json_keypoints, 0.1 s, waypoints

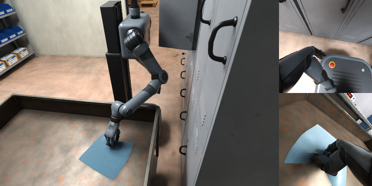R 3 -588 611, 0 0 -100, -33 -94 0, 23, tips 18 28 122, 25 67 123, 6 69 123, -13 40 65. L 153 178 442, -32 -65 -69, -65 -38 66, 96, tips 17 13 122, 29 -106 123, 6 -107 125, -18 -107 121. Camera 328 -1198 1501, -18 77 -62, 98 19 -6
{"right": {"points": [3.6, -587.8, 731.3, 10.6, -567.0, 611.3, -3.9, -608.0, 611.3], "thumb": [17.6, 28.3, 122.4], "index": [25.4, 67.1, 123.2], "middle": [5.6, 69.3, 123.4], "ring": [-13.1, 40.2, 65.4]}, "left": {"points": [191.5, 255.9, 524.7, 115.6, 156.0, 479.8, 191.3, 199.9, 403.8], "thumb": [17.1, 12.6, 122.0], "index": [29.1, -106.2, 123.4], "middle": [5.6, -107.0, 124.6], "ring": [-18.0, -107.0, 121.0]}}

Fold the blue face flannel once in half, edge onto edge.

{"right": {"points": [4.7, -586.1, 726.4, 14.2, -557.1, 606.4, -6.0, -615.2, 606.5], "thumb": [17.1, 19.8, 124.0], "index": [26.7, 79.2, 125.3], "middle": [5.6, 75.3, 124.4], "ring": [-13.2, 40.3, 67.0]}, "left": {"points": [191.5, 255.1, 525.5, 115.6, 155.3, 480.4, 191.4, 199.3, 404.5]}}
